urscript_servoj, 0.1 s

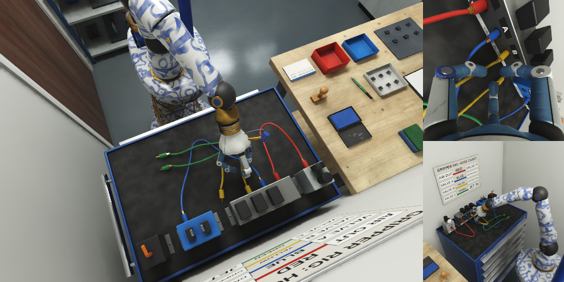R joints 24 21 41 104 -51 26 109, 649 63 75, 66 0 -75, 38 -86 34, 26, tips 0 -21 133, 18 11 133, -18 11 132. Torso joints 489. Base. Camera 767 -82 786, -33 13 -94, 40 92 -1
servoj([0.4265, 0.3663, 0.7093, 1.8205, -0.8907, 0.4494, 1.9042])
rq_move(208)
set_thumb([0.000, -0.021, 0.133])
set_index([0.018, 0.011, 0.133])
set_middle([-0.018, 0.011, 0.132])
set_torso([0.489])
set_base([0.000, 0.000, 0.0000])

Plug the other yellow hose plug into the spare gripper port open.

servoj([0.4553, 0.3782, 0.7408, 1.7713, -0.8641, 0.5635, 1.9242])
set_thumb([0.000, -0.021, 0.132])
set_middle([-0.019, 0.011, 0.132])
